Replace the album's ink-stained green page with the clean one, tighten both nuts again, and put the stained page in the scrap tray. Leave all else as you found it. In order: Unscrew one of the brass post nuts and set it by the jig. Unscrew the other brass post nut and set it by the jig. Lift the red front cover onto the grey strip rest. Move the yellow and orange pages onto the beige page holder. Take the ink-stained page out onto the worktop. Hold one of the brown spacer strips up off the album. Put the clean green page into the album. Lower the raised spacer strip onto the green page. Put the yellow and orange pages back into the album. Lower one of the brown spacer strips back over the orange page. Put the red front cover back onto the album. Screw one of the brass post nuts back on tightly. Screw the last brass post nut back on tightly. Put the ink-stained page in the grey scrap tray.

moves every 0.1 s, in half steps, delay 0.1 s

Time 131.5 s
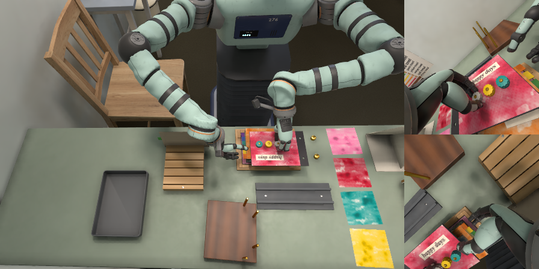C563 R520698331590543498457590501050t512508604i520570605m505570605e445629384 L553695335501600499479502598016t513477604i520448605m505449605e619632371

L545498417
L546498416
L546502416
L546508420
L543526434
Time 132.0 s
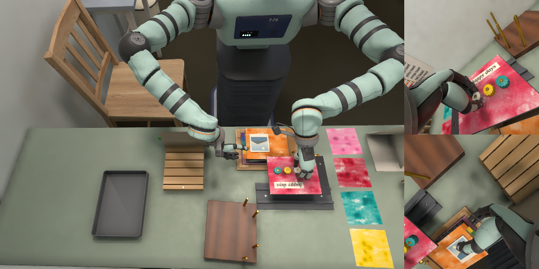C563 R520698331590543498457590501050t512508604i520570605m505570605e445629384 L566696312501600499479501598015t513477604i520448605m505449605e625638372

L536544451
L527552469
L517546484t500489497
L509534496
L504524500
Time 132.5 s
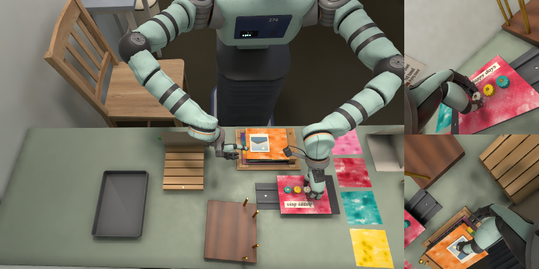C563 R520698331590543498457590501050t512508604i520570605m505570605e445629384 L573708301501600499479501598015t513477604i520448605m505449605e626647371

L502516501
L501512503
hold
hold
hold
